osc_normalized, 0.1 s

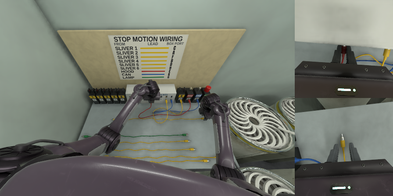R 519 -333 40, 4 -26 -96, -98 -18 1, 28. L 572 63 67, 25 6 -97, 19 -98 -1, 13. Base. Head 10 52. Camera 126 11 680, 61 11 -79, 17 -98 0

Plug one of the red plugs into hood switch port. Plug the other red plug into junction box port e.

[0.000, 0.000, 0.000, 0.000, 0.000, 0.000, 0.49, 0.012, 0.002, 0.001, -0.003, -0.002, -0.002, 1.00, 0.000, 0.000, 0.000, 0.000, 0.000]
